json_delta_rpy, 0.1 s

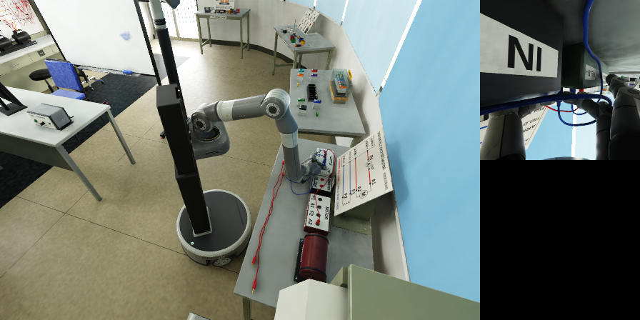R 694 -212 72, 88 28 -37, -30 95 0, 7, tips 0 -17 158, 30 93 177, 0 12 160, -30 92 177. Base. Camera -4 -1007 1062, 16 70 -70, 97 -25 -3

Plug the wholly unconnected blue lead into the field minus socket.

{"arm": {"grip": 0.05, "thumb": {"thumb_x": 0.0, "thumb_y": -6.3, "thumb_z": 2.1}, "index": {"index_x": 0.0, "index_y": 8.9, "index_z": -5.4}, "middle": {"middle_x": 0.0, "middle_y": 9.1, "middle_z": 2.1}, "ring": {"ring_x": 0.0, "ring_y": 8.8, "ring_z": -4.7}}}
